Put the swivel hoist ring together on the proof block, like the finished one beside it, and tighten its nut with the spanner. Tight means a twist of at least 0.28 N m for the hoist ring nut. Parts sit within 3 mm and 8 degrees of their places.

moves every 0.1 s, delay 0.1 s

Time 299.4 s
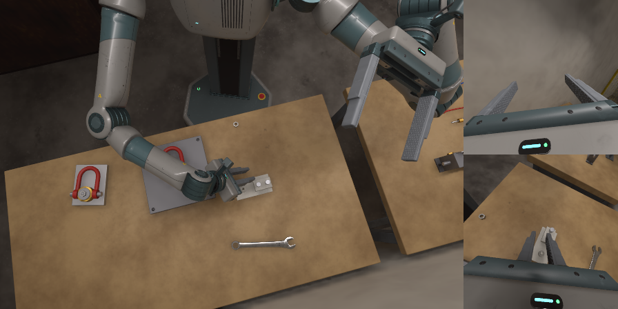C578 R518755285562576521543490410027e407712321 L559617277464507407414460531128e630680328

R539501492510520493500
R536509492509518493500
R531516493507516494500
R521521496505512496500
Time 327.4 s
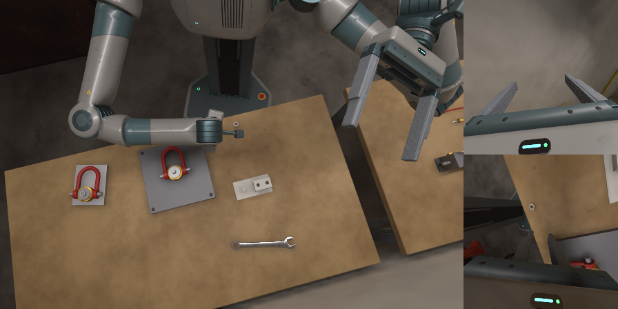C578 R486757328499596527486527405039e401698316 L559617277464507407414460531128e631680329

R517500514492478496500
R517499514492478497500
R517499514492478497500
R518499513492478496500
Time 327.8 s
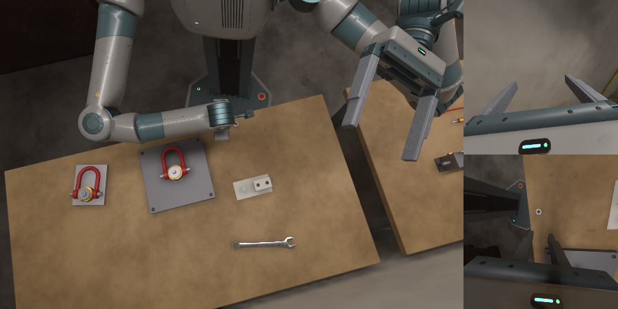C578 R492757332497598517512518402039e409697314 L559617277464507407414460531128e631680329

R518500513492478496500
R518499513492478496500
R518501514492477497500
R518507514492477497500
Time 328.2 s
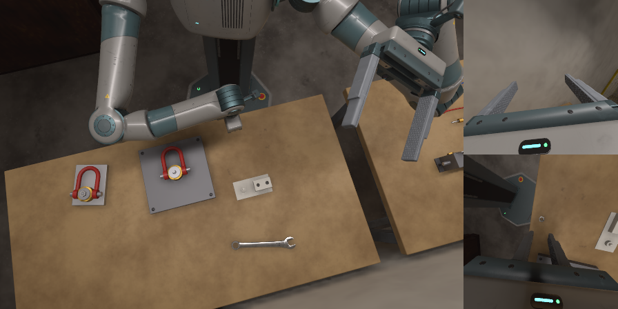C578 R497757336497600508535509407039e416697312 L559617277464507407414460531128e631680329

R518515513493478496500
R514530511494484497500
R508540507496490498500
R503540504498495499500
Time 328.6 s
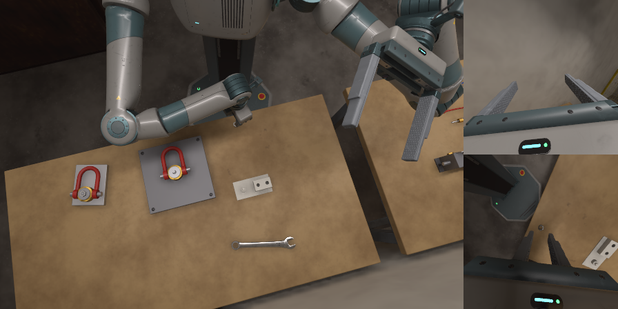C578 R503767340499600500554501416039e422701313 L559617277464507407414460531128e631680328

R501531502
R500518501
hold
hold
